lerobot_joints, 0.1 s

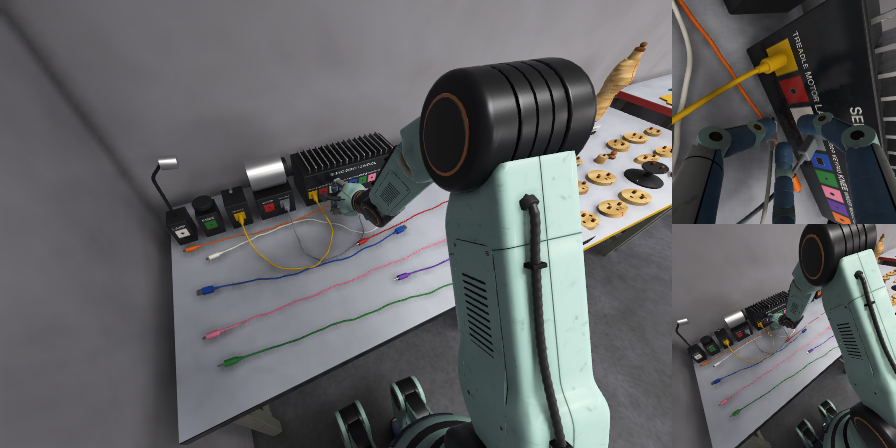R joints 9 24 117 -28 -30 72, 607 -42 49, 82 10 -56, 42 -76 49, 22, tips 0 -17 147, 20 11 147, -15 8 146. Torso joints 165. Base. Camera 54 181 593, 62 -24 -75, -37 -93 0
{"j1.pos": 8.7, "j2.pos": 23.9, "j3.pos": 116.6, "j4.pos": -28.2, "j5.pos": -29.8, "j6.pos": 71.5, "grip.pos": 16, "thumb_x.pos": 0.0, "thumb_y.pos": -17.4, "thumb_z.pos": 146.8, "index_x.pos": 20.0, "index_y.pos": 11.3, "index_z.pos": 146.5, "middle_x.pos": -15.0, "middle_y.pos": 8.4, "middle_z.pos": 146.2, "t1.pos": 164.8, "forward.pos": 0.0, "left.pos": 0.0, "turn_left.pos": 0.0}

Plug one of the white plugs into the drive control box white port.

{"j1.pos": 6.5, "j2.pos": 23.4, "j3.pos": 115.8, "j4.pos": -18.8, "j5.pos": -25.1, "j6.pos": 61.9, "grip.pos": 16, "thumb_x.pos": 0.0, "thumb_y.pos": -17.3, "thumb_z.pos": 146.8, "index_x.pos": 19.9, "index_y.pos": 11.1, "index_z.pos": 146.5, "middle_x.pos": -15.4, "middle_y.pos": 8.6, "middle_z.pos": 146.2, "t1.pos": 164.8, "forward.pos": 0.0, "left.pos": 0.0, "turn_left.pos": 0.0}
